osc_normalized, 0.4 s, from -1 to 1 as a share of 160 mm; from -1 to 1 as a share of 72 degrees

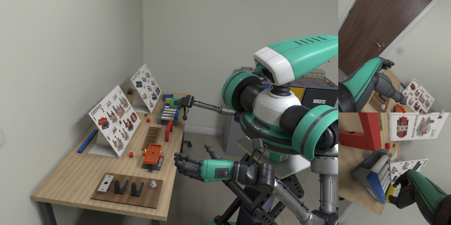R 99 -707 952, -52 -64 -57, 79 -61 -3, 15, tips 14 27 124, 15 68 125, 6 44 65, -10 42 58, -22 41 52. L 460 78 1226, 9 -99 -10, -100 -9 -2, 96, tips 15 12 123, 21 -106 124, 4 -106 125, -13 -107 122, -28 -104 102. Base. Camera 806 585 1686, -40 -79 -47, -90 44 3

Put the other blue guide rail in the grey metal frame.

[0.352, 0.435, 0.167, -0.005, 0.004, -0.011, 0.57, 0.000, 0.000, 0.000, 0.000, 0.000, 0.000, 0.000, -0.002, 0.046, 0.001, -0.009, 0.026, 0.000, -0.003, 0.012, 0.000, 0.000, 0.000, 0.000, 0.000, 0.000, -1.00, 0.000, 0.000, 0.000, 0.000, 0.000, 0.000, 0.000, 0.000, 0.000, 0.000, 0.000, 0.000, 0.000, 0.000, 0.000, 0.000, 0.000, 0.000]
